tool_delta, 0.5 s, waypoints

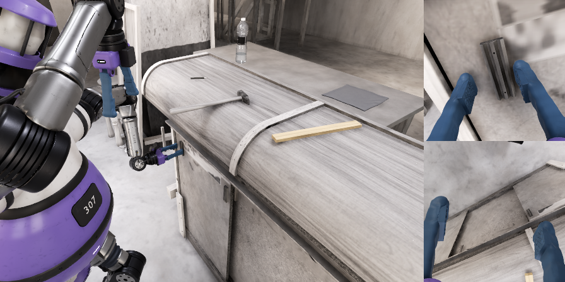R -209 274 574, 0 100 0, 19 0 98, 100. L -175 803 1116, 83 0 56, 56 0 -83, 46. Camera 1091, 0 56 83, 100 0 0

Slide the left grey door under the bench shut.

R500499501500500500500 L502517421500500500500
